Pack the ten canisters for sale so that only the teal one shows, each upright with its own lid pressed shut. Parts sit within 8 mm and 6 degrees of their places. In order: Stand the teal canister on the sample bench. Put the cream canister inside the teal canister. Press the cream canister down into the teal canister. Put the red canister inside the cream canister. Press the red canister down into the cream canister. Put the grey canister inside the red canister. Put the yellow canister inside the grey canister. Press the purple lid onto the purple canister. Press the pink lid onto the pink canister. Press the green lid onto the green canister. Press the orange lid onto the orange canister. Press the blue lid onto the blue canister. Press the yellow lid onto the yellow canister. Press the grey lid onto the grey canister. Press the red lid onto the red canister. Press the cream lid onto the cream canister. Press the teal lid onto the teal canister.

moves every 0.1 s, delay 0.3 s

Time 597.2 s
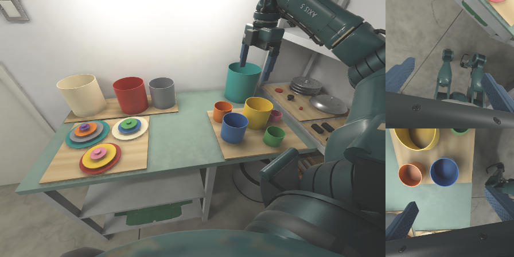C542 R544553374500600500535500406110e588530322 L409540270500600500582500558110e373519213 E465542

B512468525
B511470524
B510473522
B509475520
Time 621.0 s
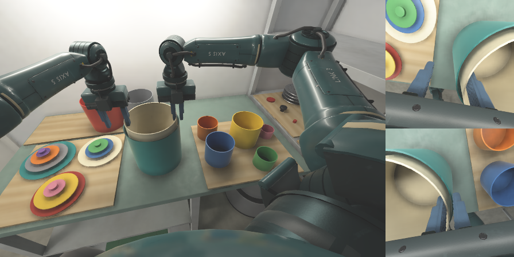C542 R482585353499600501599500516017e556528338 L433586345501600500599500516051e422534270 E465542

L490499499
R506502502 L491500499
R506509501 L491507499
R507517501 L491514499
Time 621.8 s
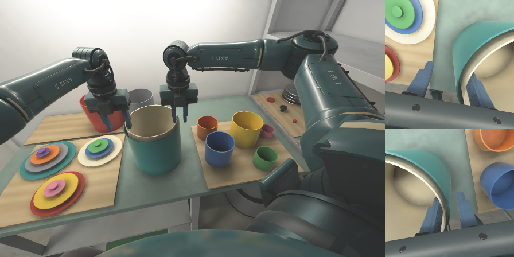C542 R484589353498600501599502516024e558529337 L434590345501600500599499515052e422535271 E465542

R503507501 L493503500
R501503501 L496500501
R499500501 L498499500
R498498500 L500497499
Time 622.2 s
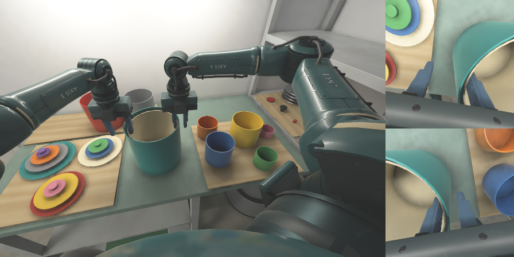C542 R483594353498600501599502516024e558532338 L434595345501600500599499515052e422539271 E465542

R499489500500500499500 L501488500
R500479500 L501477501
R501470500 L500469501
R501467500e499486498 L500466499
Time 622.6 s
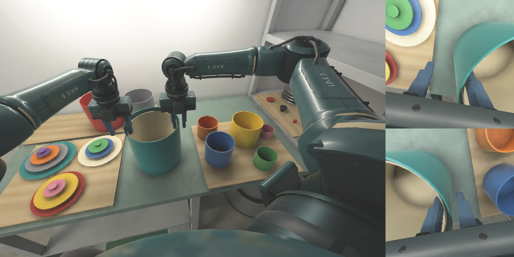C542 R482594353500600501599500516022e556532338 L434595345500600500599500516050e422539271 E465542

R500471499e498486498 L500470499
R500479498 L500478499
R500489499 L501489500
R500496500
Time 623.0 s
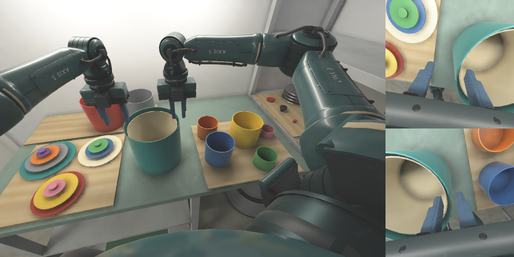C542 R483581353500600501599500516022e556527338 L434582345500600500599500516050e424533271 E465542

L500500500
hold
L498499498
L491498488500498500500
L483496475500496500500
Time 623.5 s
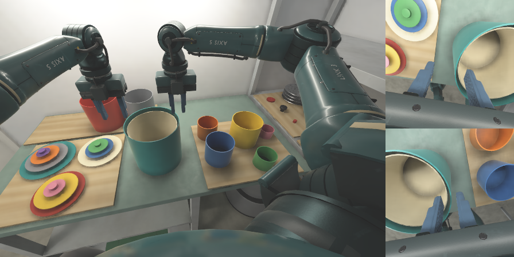C542 R483577353500600501599500516022e556525337 L434578345500600500599500516050e425530271 E465542

L477495466500494500500
L475494462500493500500
L476494461500493500500
L476493460499494499500
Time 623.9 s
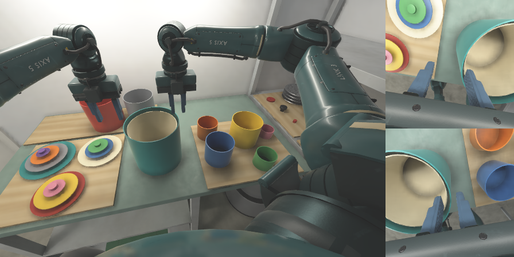C542 R483577353500600501599500516022e556525337 L430577340500600500598500519050e414529267 E465542

L476493460499494499500e464493465
L475494460499493500500
L475494460499493500500
L475494459499493500500
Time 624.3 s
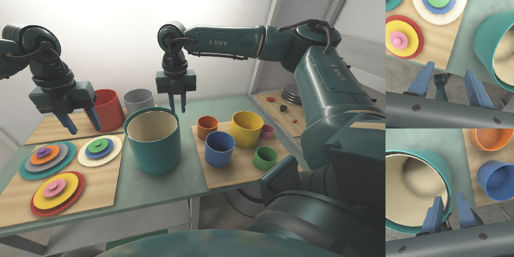C542 R483577353500600501599500516022e556525337 L420574324499600500596500528050e394527254 E465542

L475494460499493500500
L475494461500494500500
L475494462500494500500
L475495461499493500500
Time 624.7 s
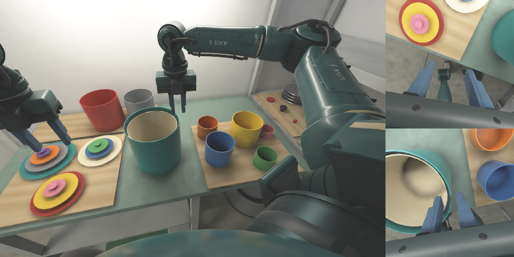C542 R483577353500600501599500516022e556525337 L410571307499600500593501537050e382525238 E465542

L476495461499493499500
L476495461499494499500
L476494460499494500500e492499458
L477493461500493500500
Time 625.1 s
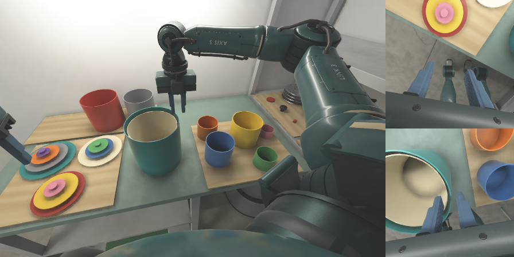C542 R483577353500600501599500516022e556525337 L399569291499600500589501546050e373525221 E465542

L481493466500494500500
L484494472499495500500
L490497484
L496499494
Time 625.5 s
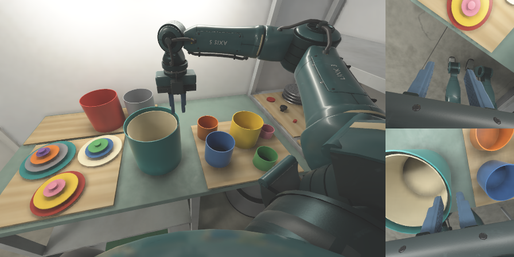C542 R483577353500600501599500516022e556525337 L389566274500600500584500554050e370526203 E465542

hold
hold
B501501501
B506504509
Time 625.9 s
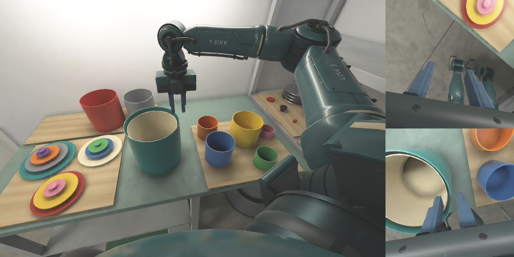C542 R483577353500600501599500516022e556525337 L385565267500600500581500558050e369527195 E465542

B516511525
B528519544
B537526557
B540529562
B538527559
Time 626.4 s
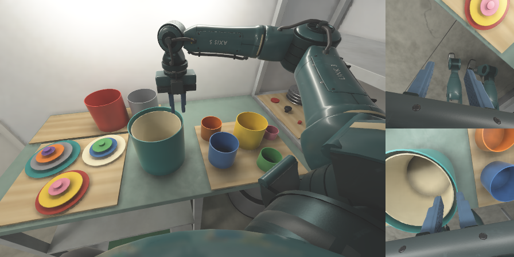C542 R482577353500600501599500516022e555525337 L385564267499600499581501558050e368527195 E465542

B531522549
B520514532
B508506513
hold
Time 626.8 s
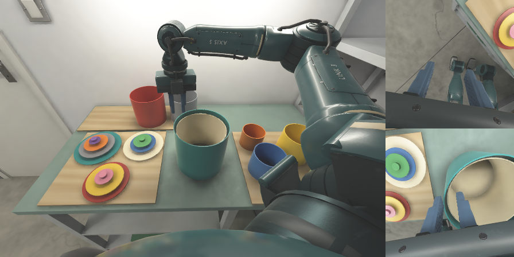C542 R483577353500600501599500516022e557525337 L385565267500600499581500558050e370527195 E465542

hold
hold
hold
hold
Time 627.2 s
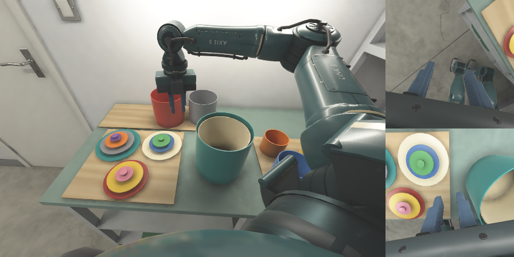C542 R483577353500600501599500516022e556525337 L385565267500600499582500558050e369527195 E465542

hold
R500502513500507500508
R499505526500514500500
R498506535500518500500
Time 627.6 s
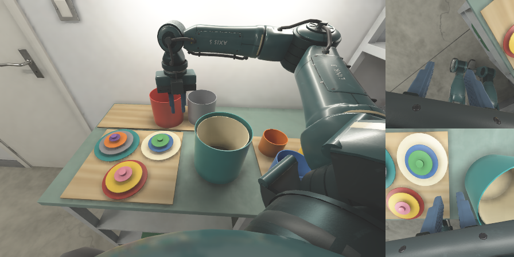C542 R483577353500600501599500516022e556525337 L385565267500600499581501558050e369527195 E465542

R497506537500518500500
R497506538500519500500
R497507539500519500500
R496506540501519500500
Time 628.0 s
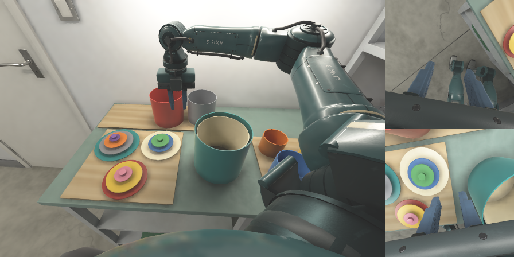C542 R482578362500600500600500500030e553526338 L385565267500600499582501558050e369527195 E465542

R495505540501519500500
R495504540501520500500
R495505539501519500500
R495505534501517500500
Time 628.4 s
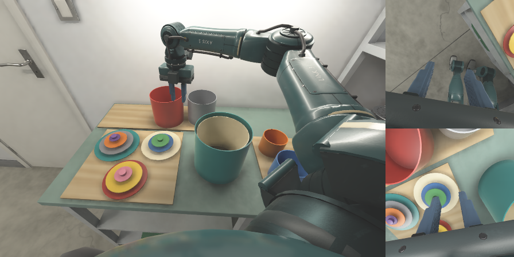C542 R481581378501600500596499472030e545527339 L385565267500600499582501558050e369527195 E465542

R496504527501514500500
R498502515501508500500
R499501506
R500500501
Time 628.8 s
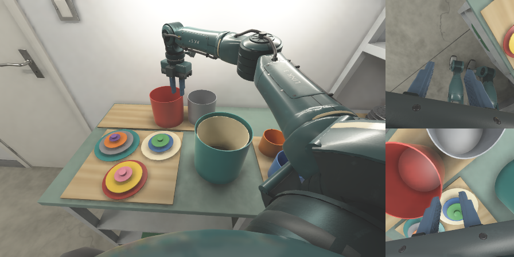C542 R479583394501600500585499447030e530530339 L385565267500600499581501558050e369527195 E465542

R500500500500500500500
hold
hold
R500510500
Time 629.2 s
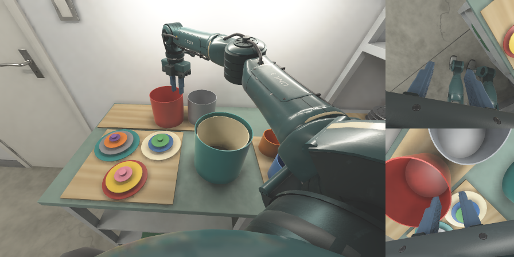C542 R478584398501600500581499441030e524531339 L385565267500600499581501558050e369527195 E465542

R501521501
R501527501
R501526500
R501521500
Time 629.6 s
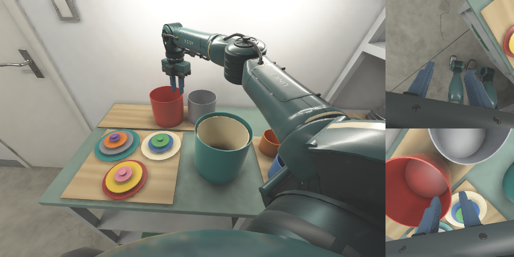C542 R478585398501600500581499441030e524532339 L385565267500600499581500558050e369527195 E465542

R501514500
R500507500
hold
hold
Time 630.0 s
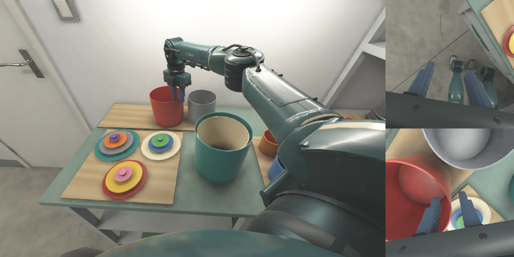C542 R479596398501600500581499441030e525538339 L385565267500600499581501558050e369527195 E465542

R501499500500500501469
hold
hold
R499500500
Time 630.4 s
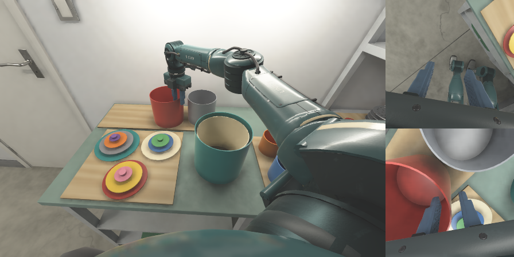C542 R479597398501600500581499441030e525538339 L385565267500600499581501558050e369527195 E465542

hold
hold
hold
hold
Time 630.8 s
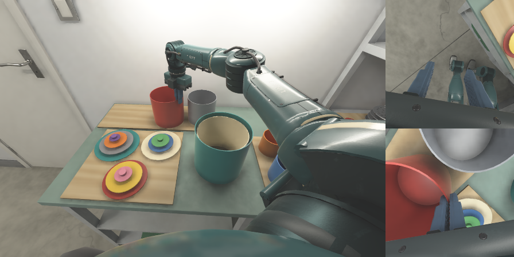C542 R479597398500600500581500441003e526538339 L385565267500600499581501558050e369527195 E465542

R499486496
R498471491500497500500
R500461480501491501500
R503460469501485501500e536473501
R503460462500482500500
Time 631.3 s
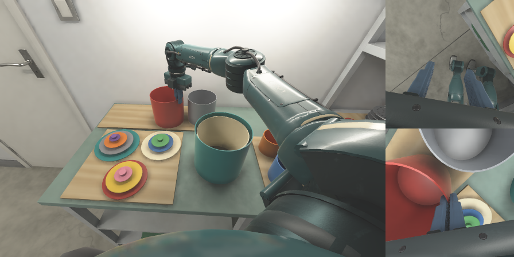C542 R479596398501600500581499441003e526537339 L385565267500600499581501558050e369527195 E465542

R501460460499480500500
R499461460500480501500
R500462460500480501500
R500461460500480500500
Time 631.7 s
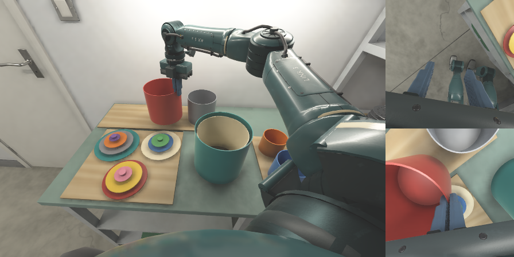C542 R479579386501600501591500457003e538526339 L385565267500600499581501558050e369527195 E465542

R499459460500480500500
R498460461500481501500
R498463462499482501500
R498469468499484500500
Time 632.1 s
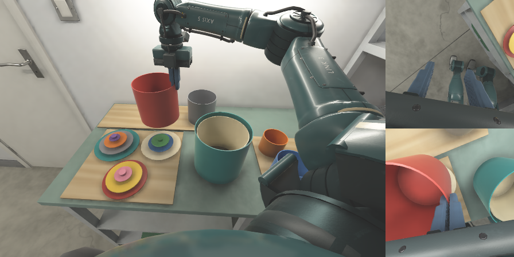C542 R480564369501600501599499486003e547520337 L385565267500600499581501558050e369527195 E465542

R498476477500488500500
R499487488500494501500
R499495496
hold
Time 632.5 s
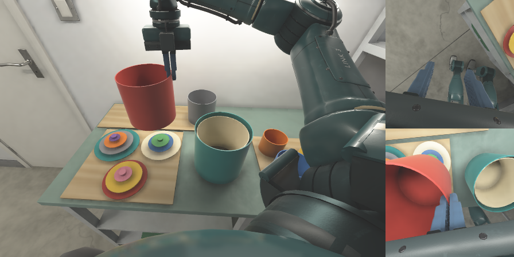C542 R479549354501600501599499512003e549514335 L385565267500600499581501558050e369527195 E465542

hold
B499499499
B493495489
B482489473
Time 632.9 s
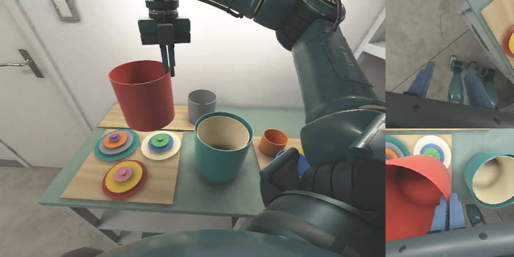C542 R479545351501600501599499517003e549513335 L385565267500600499582501558050e369527195 E465542

B470482455
R504498499 B462477442
B459475437
B461476442
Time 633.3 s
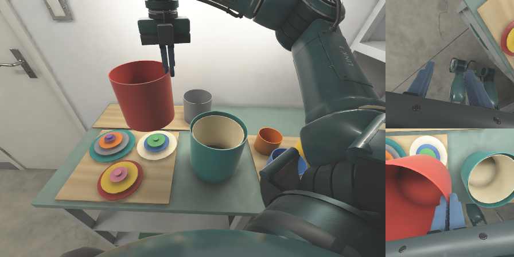C542 R479546351501600501599499517003e550512335 L385565267500600499582500558050e370527195 E465542

B469481453
B481488470
B493496488
hold
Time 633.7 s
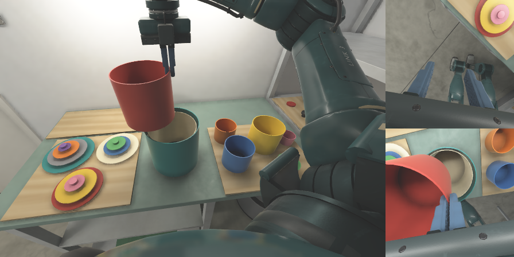C542 R479545351500600501599500517003e549513335 L385565267500600499582501558050e369527195 E465542

hold
hold
hold
hold
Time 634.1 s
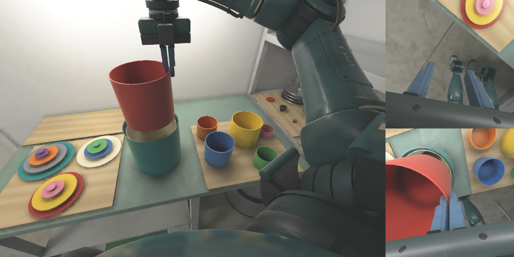C542 R479545351500600501599499517003e549513335 L385565267500600499581501558050e369527195 E465542

hold
R501513499499500501500 L509502512500502500500
R501527499499500502500 L518503524500504500500
R502537501 L524504534500506500500
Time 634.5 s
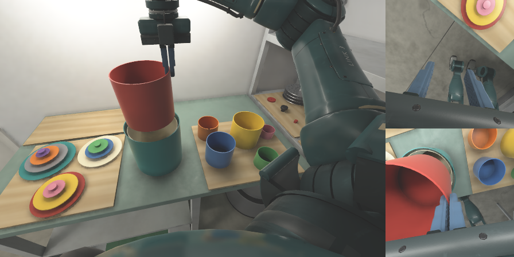C542 R479545351501600501599499517003e549513335 L385565267500600499581501558050e369527195 E465542

R502537501 L525505536500506500500
R501538500 L526504537500506500500
R500539501 L527504537500506500500
R500540501e504513502 L528504538500507500500e514494541
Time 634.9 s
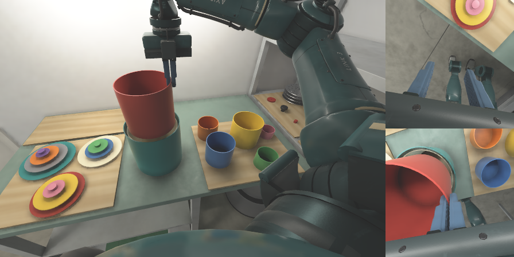C542 R479555351499600500599501517003e552517336 L391566275500600499584501554050e370526205 E465542

R500539501 L527504539501507500500
R499534500 L527504539501506500500
R499527500 L527506538501506500500
R499515500 L527505538501506500500
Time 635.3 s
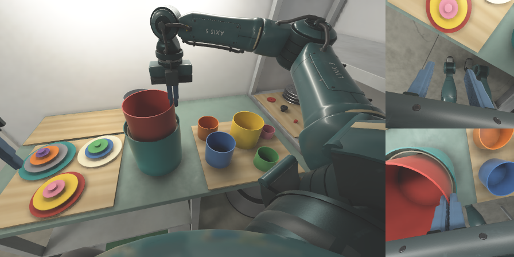C542 R480572351499600500599501517003e554524337 L402568291500600498589501546050e374524223 E465542

L527504537501507500500
L526504537500507500500
L525504537500506500500
L526505539501506500500
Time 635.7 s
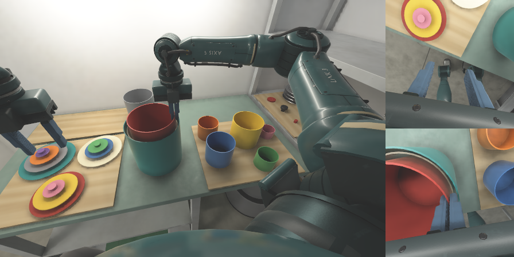C542 R480584351500600500599500517003e554528338 L414570307500600499593501537050e383524240 E465542

L526505540501506500500
L525504540501506500500
L524503539501506500500
L523505535501506500500
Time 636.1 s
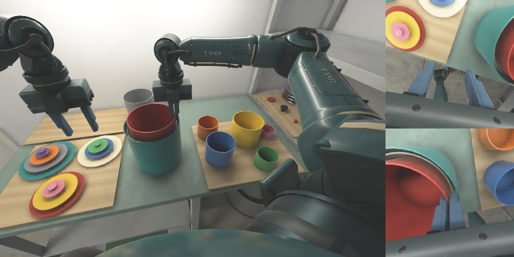C542 R479584352499600500599500517003e554528338 L425571324500600499596500528050e396525255 E465542

L520509529501505501500
L512517518501503501500
L504523508
L500525502
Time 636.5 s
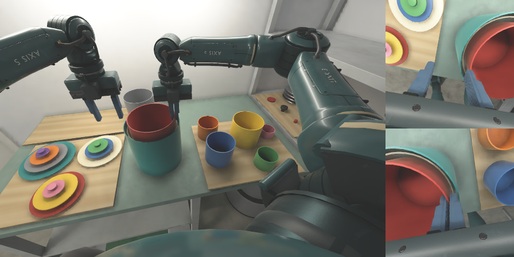C542 R479583352499600500599501517003e554528338 L435573340500600499598500520050e416527268 E465542

L499522500
L497514499
L493505499
R501499500 L493500499
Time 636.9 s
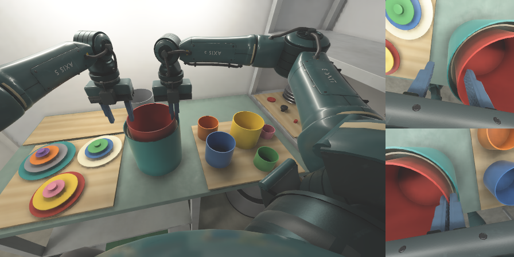C542 R479583352499600500599501517003e554528338 L439582344500600499599501517050e424532271 E465542

R503499500 L494500499
L496500500
L495500500
hold
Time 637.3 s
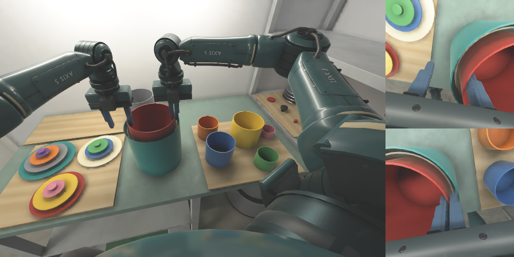C542 R479583352499600500599501517003e554528338 L437585344500600500599500517051e422533270 E465542

R503500500
hold
hold
R506500502 L494500499
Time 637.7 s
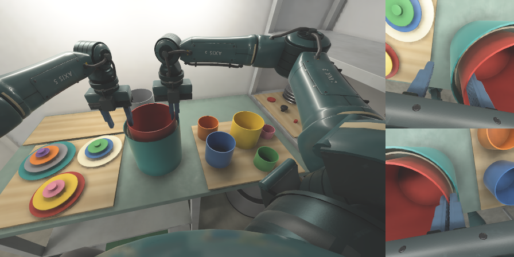C542 R480583351499600500599501517003e554528338 L437585344500600500599500517051e422533270 E465542

R510501503501500498514 L492500499
R511501504501500498509
R512501504500501498518 L489499499
R511501503
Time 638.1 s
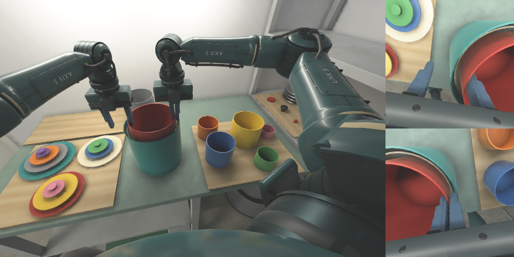C542 R480584352499600500598501517003e555528338 L437586344500600500599500516052e422533270 E465542

R510500502500501499508
hold
R506502502
R505510502 L492506499
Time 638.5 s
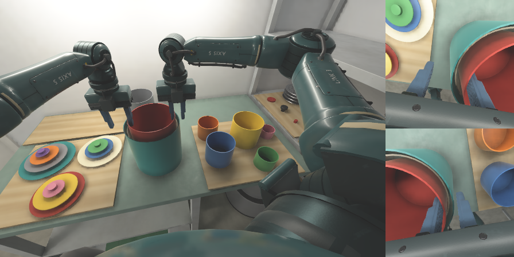C542 R482584352499600500599501517030e556528338 L436586344500600500599500517052e421534270 E465542

R505517501 L492515500
R505521501 L492519500
R505522502 L492519500
R505520502 L492518499
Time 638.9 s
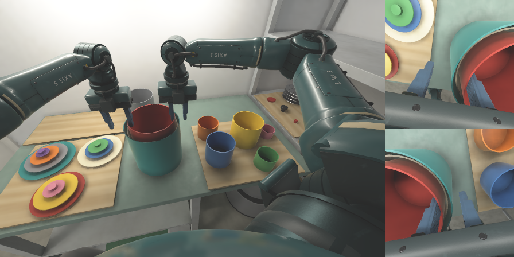C542 R483586352499600500598501517031e557529338 L436588344500600500599500517052e421534270 E465542

R506518501 L492517499
R506514501 L492513499
R506511501 L492508499
R503507501 L495504499
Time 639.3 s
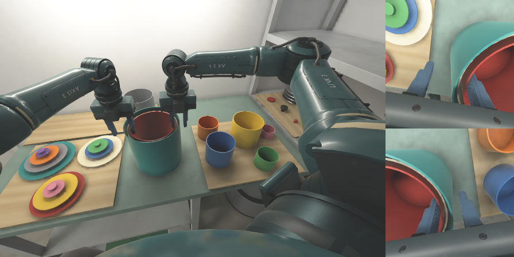C542 R483594352499600501599501517031e557532338 L436596344500600500599500517052e421538271 E465542

R501504501 L498501499
R499501501 L500500500
R498498500 L502497500
R498486499e497492500 L502486500
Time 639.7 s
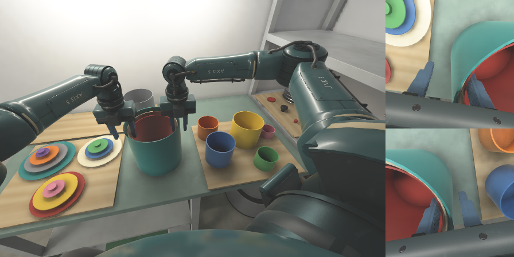C542 R482597352499600501599501517030e557534338 L436599344500600500599500517051e421540271 E465542

R499473499e498486499 L501473500
R500463500e500484498 L499463500
R501461501e500486498 L499460500
R501464501e500487498 L500463501
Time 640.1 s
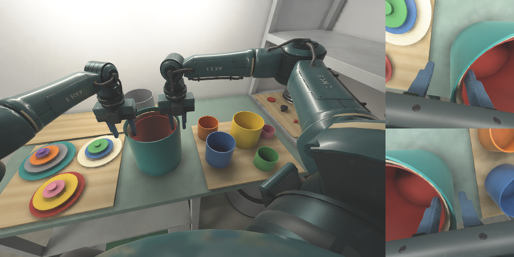C542 R482594352500600501599500516030e555533339 L437595344499600500599501517050e422539271 E465542

R501472501e500489498 L500471501
R500485501 L500484500
hold
R500500500
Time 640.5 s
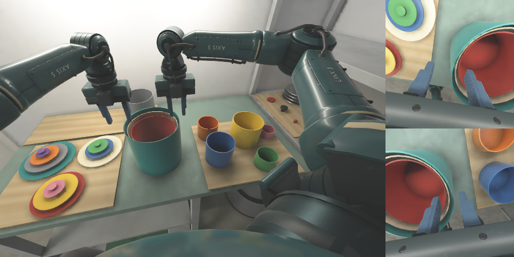C542 R482578353500600501599500516030e556527338 L436580345499600500599501517050e423531271 E465542

hold
L500500500
hold
L496499495500499500500
L488497484500497500500
